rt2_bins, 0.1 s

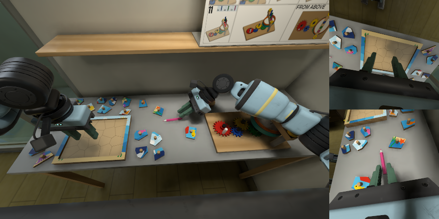R 531 -96 802, -8 70 -71, 99 12 0, 16. L 393 238 892, 0 0 -100, 0 100 0, 45. Base. Head -3 52. Camera 210 -4 1238, 62 -3 -78, -5 -100 0

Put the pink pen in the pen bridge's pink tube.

0 126 128 123 128 128 128 199 128 128 128 128 128 128 150 128 128 128 128 128
